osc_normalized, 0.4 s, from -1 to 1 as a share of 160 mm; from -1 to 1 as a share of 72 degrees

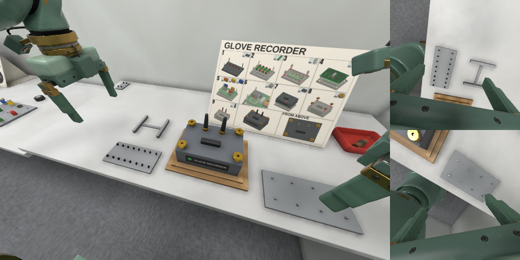R 380 -178 1001, 0 0 -100, 71 -71 0, 110. L 449 352 992, 0 0 -100, 100 0 0, 110. Base. Camera 236 22 1184, 68 19 -70, 27 -96 0

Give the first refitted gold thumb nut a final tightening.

done
